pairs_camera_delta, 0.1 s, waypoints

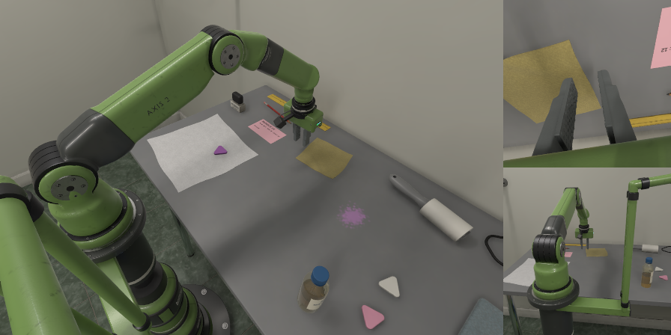R 160 -82 846, 11 62 78, -69 -51 51, 26. Camera 588, 0 -70 -71

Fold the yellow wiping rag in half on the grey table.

position x=+31 y=+0 z=+1 rotation rx=-0.2 ry=-3.1 rz=-2.8
